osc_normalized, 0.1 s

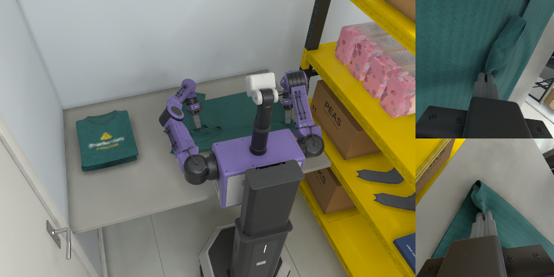R 435 -346 30, -61 14 -78, -58 58 56, 3. L 525 136 32, -60 -10 -80, -79 -13 60, 3. Base. Camera -780 417 1423, 64 -17 -75, -25 -97 0

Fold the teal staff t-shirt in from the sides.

[-0.001, -0.001, -0.002, -0.004, -0.003, -0.004, 0.97, 0.000, 0.000, 0.000, 0.000, 0.000, 0.000, 0.99, 0.000, 0.000, 0.000]
